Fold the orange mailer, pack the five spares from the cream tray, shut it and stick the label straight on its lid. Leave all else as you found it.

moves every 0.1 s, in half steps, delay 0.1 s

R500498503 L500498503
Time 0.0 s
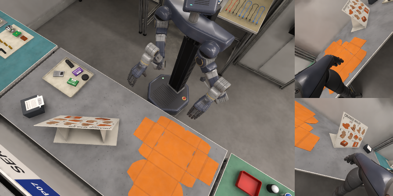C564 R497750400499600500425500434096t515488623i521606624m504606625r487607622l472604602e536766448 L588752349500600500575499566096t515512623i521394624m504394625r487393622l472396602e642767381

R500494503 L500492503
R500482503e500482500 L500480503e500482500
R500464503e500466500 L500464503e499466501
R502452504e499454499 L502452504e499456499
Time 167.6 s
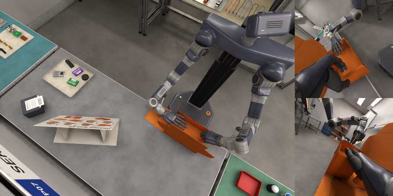C564 R563792342546587484568454443029t551605575i526644596m504654602r483645597l459630573e563773423 L608772306498600502583503444030t515476624i524431625m507431625r490460566l478460559e681760328

R456430536496504502500t503499500l501494510 L461480521499474499500
R441448560494502503500t504499500l502493512 L438480535499458499500
R435456567494500503500t504499500l501496508e467486527 L428504539497452500500
R432458568494498503500e453478538 L435534535499456501500
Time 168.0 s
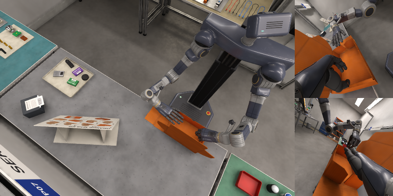C564 R553780351544588481568453443030t554604575i526644596m504654602r483645597l460624583e560772424 L599770311498600501593502464030t515476624i524431625m506431625r490460566l478460559e678761329

R433458569493498504500l500499501e448474547 L454556526500468503500
R447466557494500503500e455474545 L475572515500482503500
R474482531 L492582506
L501584501499498501500
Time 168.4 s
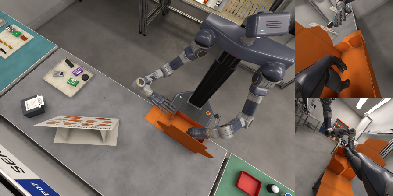C564 R539772364542588476569453445030t555604575i526644596m504654602r483645597l460622585e549766435 L589785316497600500599503483030t515476624i524431625m506431625r490460566l478460559e677769340

L504574498
L503554500
L503526503
hold
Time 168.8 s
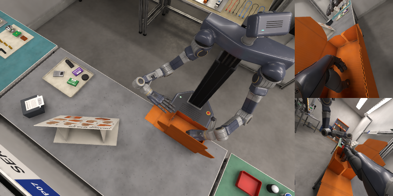C564 R540772364542588477569453445030t555604575i526644596m504654602r483645597l460623585e549766435 L589794315496600500599504484029t515475624i524431625m506431625r490460566l478460559e679772344

hold
Lt501502501
hold
hold
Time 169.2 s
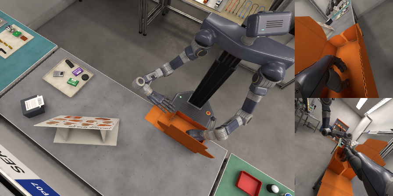C564 R540773364542588477569453445030t555604575i526644596m504654602r483645597l460623585e549766435 L589794316497600499599503484029t515475624i524431625m506431625r490460566l478460559e678772344

Rt507495502i500497504m500499501r500500501
Rt522473517i499487514m501490510r500484514l500496505 Lt501502502
Rt518443535i498477521m501477518r503438523l504467519
Rt489417546i498468522m502462520r506403495l514428507
Rt443408534i499477514m501463514r506417458l518424475 Lt500503501
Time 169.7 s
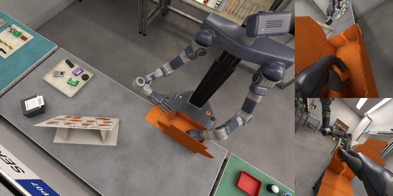C564 R540772364542588477569453445050t577568598i525627613m505638615r485606620l463604599e549766435 L589794316497600499599502484029t515475624i524431625m506431625r490460566l478460559e678771344

Rt447436517i499484508r503456447l510451460
Rt461465501r501490468l506485468
Rt486487497l504499489
Rt492502500i500496501m500497500r501500497l502500494
